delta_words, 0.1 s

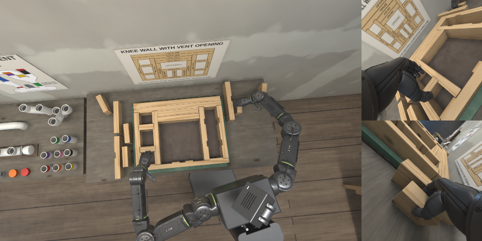R 424 1400 393, -2 100 -1, -100 -2 -7, 32, tips 15 17 105, 17 62 105, 3 61 105, -11 60 102, -23 58 92. L -193 1211 5, 1 100 0, -20 0 -98, 48, tips 13 -9 104, 18 -70 105, 3 -69 105, -10 -70 102, -23 -72 92. Base. Camera 1460, 0 98 20, 100 0 0

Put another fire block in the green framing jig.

R left 1 up 5 ccw 1 close 14t501537485i500477493m500489496r501494499l500499500 L right 0 tipaway 0 open 1t500500500i500500500m500499500r500499500 B500500500
